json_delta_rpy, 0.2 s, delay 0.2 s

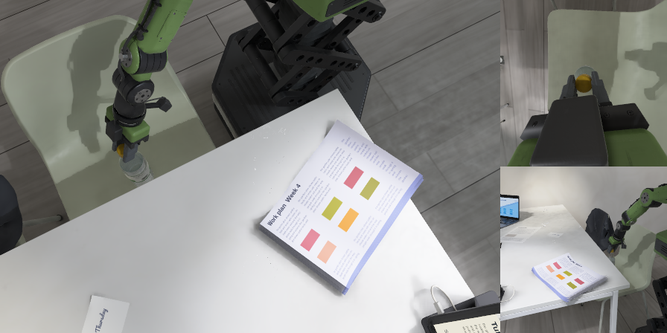R 591 145 639, 40 14 -90, 26 -96 -4, 30. Camera 515 605 1671, -16 -26 -95, -88 47 1

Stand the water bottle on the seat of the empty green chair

{"arm": {"rotation": {"roll": 0.2, "pitch": 0.0, "yaw": -0.2}, "grip": 0.70}}
